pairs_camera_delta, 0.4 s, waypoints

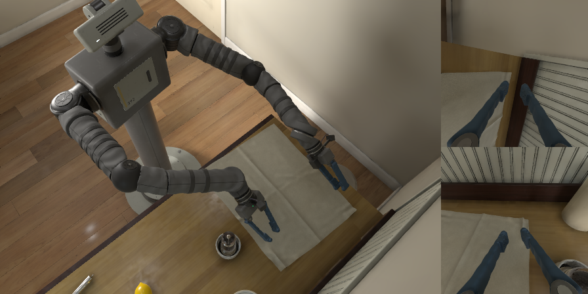R 178 302 1226, 56 78 29, -64 62 -44, 30. L 449 143 1306, 60 78 19, 34 -4 -94, 28. Camera 1315, -1 -47 -88

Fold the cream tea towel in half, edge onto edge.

R: position x=-55 y=-77 z=+23 rotation rx=+8.8 ry=-26.8 rz=-1.8 | L: position x=-60 y=-75 z=+29 rotation rx=+20.4 ry=-13.8 rz=+11.3
